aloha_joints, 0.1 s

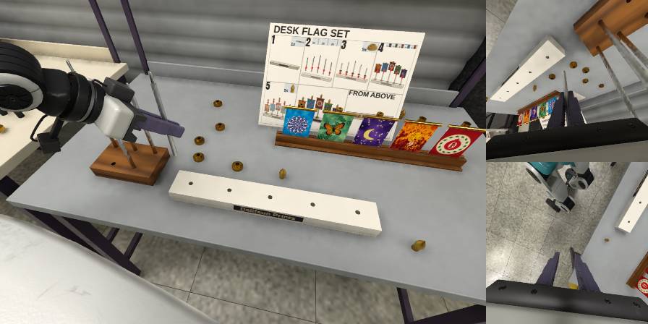R joints 134 80 -99 121 -64 115 -73, 300 -361 268, 0 0 -100, 87 50 0, 38. L joints 80 104 -78 139 78 -47 21, 424 327 169, 66 -24 -71, 35 94 0, 9. Torso joints 277. Base. Head 25 48. Camera 142 33 485, 61 28 -74, 42 -91 0
[1.392, 1.807, -1.363, 2.422, 1.364, -0.817, 0.370, 0.07, 2.346, 1.403, -1.719, 2.118, -1.109, 2.013, -1.277, 0.30, 0.277, 0.000, 0.000, 0.000, 0.436, 0.836]

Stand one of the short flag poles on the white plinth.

[1.372, 1.631, -1.346, 2.423, 1.198, -0.886, 0.579, 0.00, 2.346, 1.403, -1.719, 2.117, -1.108, 2.013, -1.277, 0.30, 0.277, 0.000, 0.000, 0.000, 0.433, 0.835]
